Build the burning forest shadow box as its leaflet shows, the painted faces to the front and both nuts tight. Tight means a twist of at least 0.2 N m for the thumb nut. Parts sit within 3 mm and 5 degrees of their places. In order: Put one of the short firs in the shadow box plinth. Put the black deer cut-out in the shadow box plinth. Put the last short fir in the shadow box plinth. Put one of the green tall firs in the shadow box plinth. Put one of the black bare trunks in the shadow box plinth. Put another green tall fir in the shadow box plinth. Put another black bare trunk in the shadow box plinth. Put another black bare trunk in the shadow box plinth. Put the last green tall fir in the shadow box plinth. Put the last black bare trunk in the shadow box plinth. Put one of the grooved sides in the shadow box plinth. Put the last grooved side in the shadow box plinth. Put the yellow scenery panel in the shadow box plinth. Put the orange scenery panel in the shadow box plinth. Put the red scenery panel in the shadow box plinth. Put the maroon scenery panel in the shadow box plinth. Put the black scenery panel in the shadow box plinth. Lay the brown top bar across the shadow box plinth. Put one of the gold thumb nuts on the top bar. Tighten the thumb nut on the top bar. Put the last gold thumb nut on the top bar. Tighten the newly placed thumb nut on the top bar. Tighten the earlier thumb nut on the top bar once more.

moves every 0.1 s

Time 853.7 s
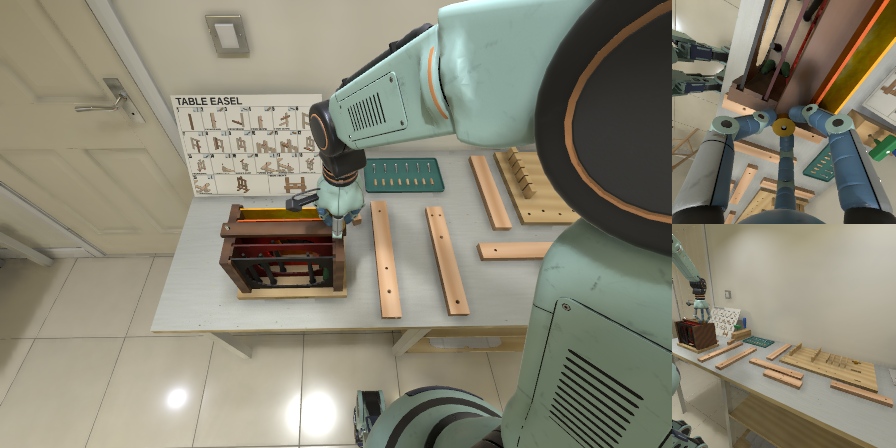C557 R502629333499600499507501600023t500481647i518506646m484513646e537515273

R500500500500500500500
hold
R500500500t500499500i501502500m499499500
Rt500499500i500503500
Rt500499500m499498500
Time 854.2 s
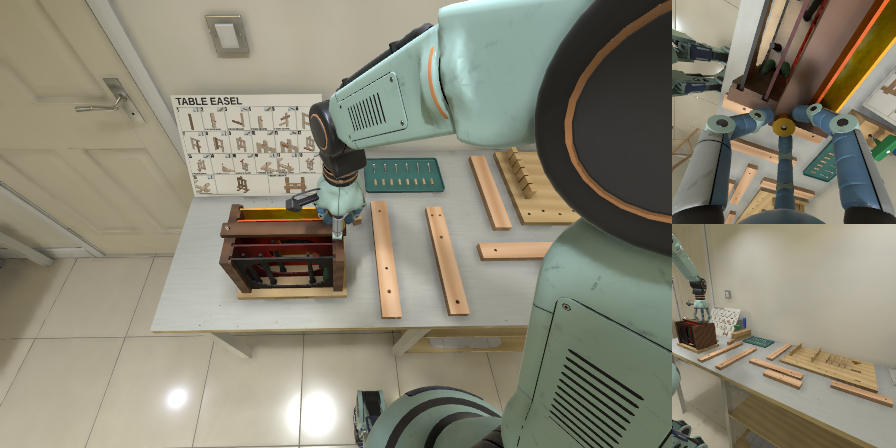C557 R502629333499600499507501600029t500478646i520509646m481513646e537515273

Ri500502500
hold
hold
hold
hold
hold
Ri500501500
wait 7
R501499500t500496500i504502500m496502500
R502498500
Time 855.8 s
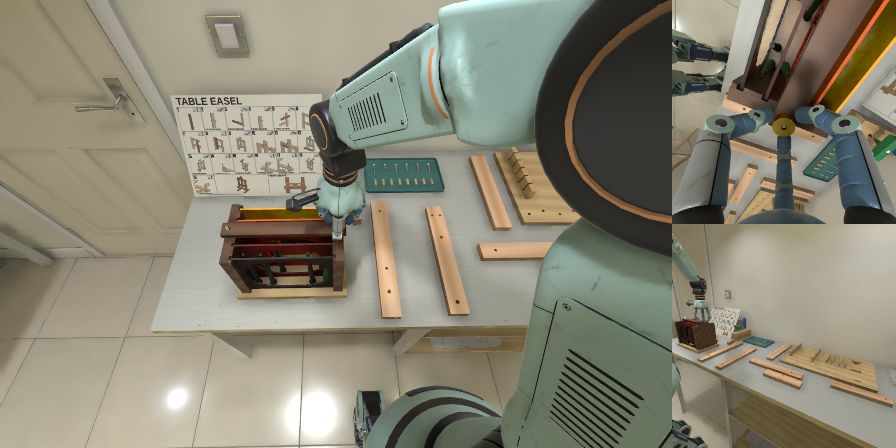C557 R502629333499600499507501600031t500476646i520512646m479512646e537514273

hold
hold
Rt500505500i497498500m504498500
Rt500505500
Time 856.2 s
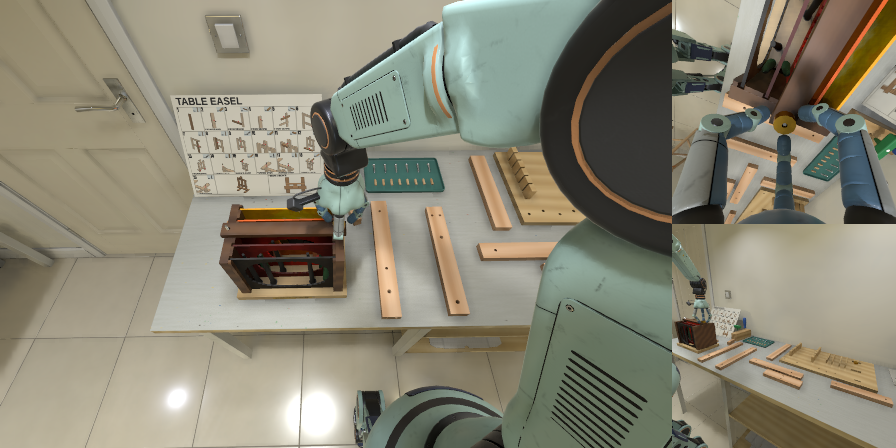C557 R503628333499600499507501600037t500474646i523513646m477514646e537514272

Rt500505500
Rt500505500i496498500m504497500
Rt500505500m504497500
Rt500505500i496498500m504498500
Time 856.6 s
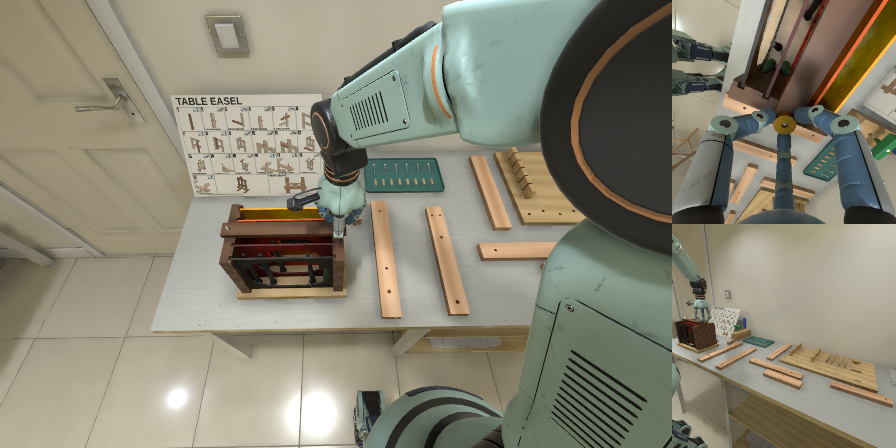C557 R503628333499600499507501600025t500481647i519511646m482510647e537514272

Rt500500499i496498500m504498500
Rt500503499i497498499m504498499
Rt500510496i489494495m511493494
Rt500516492i482489489m519489488
Rt500518491i480488488m521488487
hold
Rt500516492
Rm519487488
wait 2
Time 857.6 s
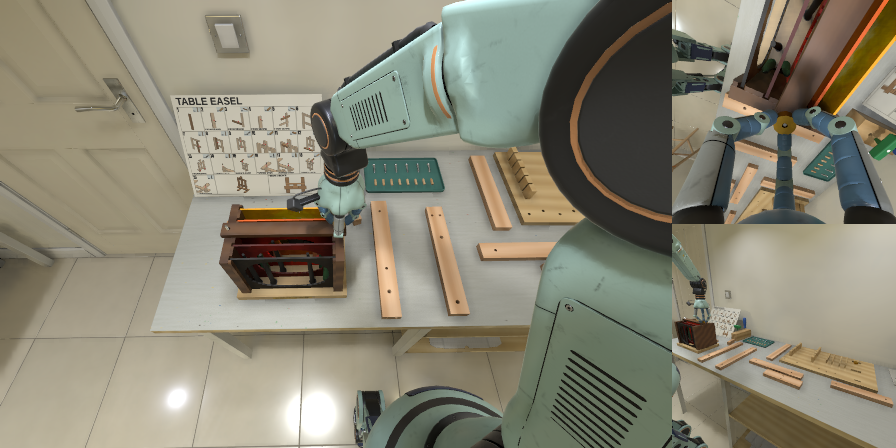C557 R503629333499600499507501600020t500483646i516510646m485509646e537514272

R500499500500502500500
R500499500500503500500
R500499500500504500500
R500499500500504500500
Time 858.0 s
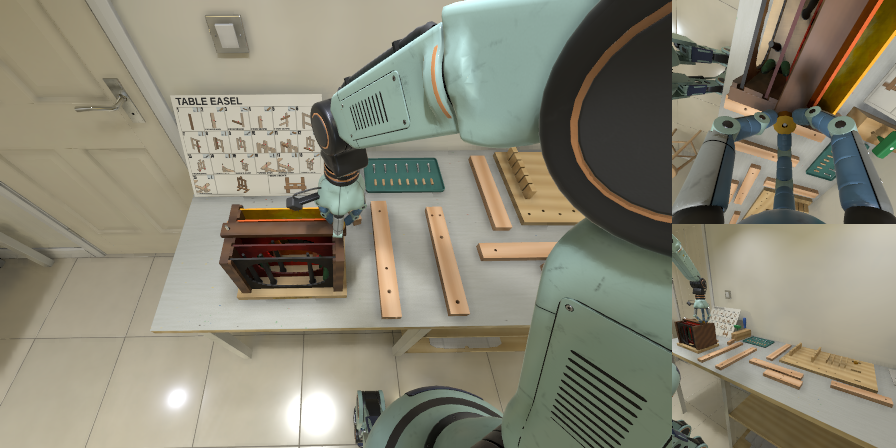C557 R503628333499600499511501599020t500483646i517510646m485510646e537514272

R499499500500504500500
R499499500500504500500
R500499500500504500500
R500500500500504500500m518486488
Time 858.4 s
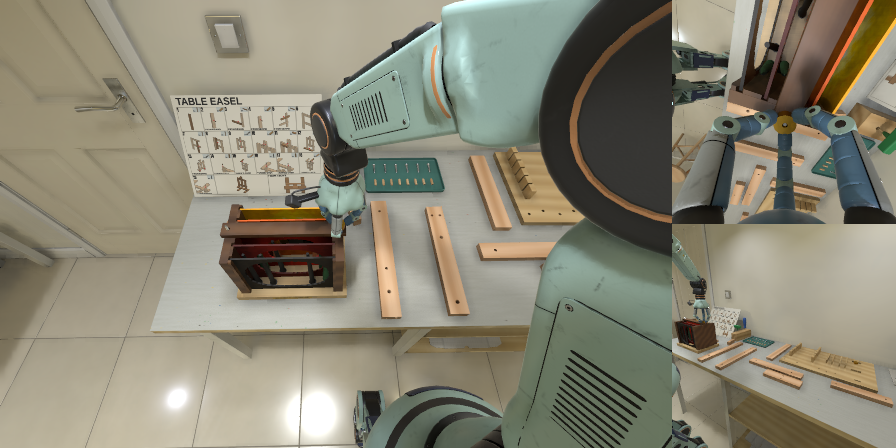C557 R503629333499600499517501599020t500483646i517509646m485510646e537514272

R499500500500504500500
R499500500500504500500
R500500500500504500500
R500500500500504500500i479490488m517485488
